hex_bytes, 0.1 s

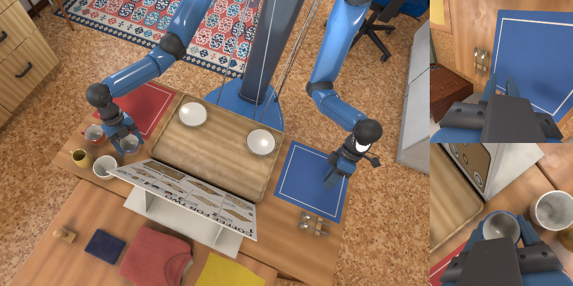R -242 874 381, 26 91 -33, -78 0 -62, 68. L 450 838 248, -20 87 -45, 35 50 79, 24. Base. Camera 926, 6 91 42, 100 -7 0

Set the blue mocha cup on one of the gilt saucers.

7FF75178B80080080061D800800800800800800BF2800800800
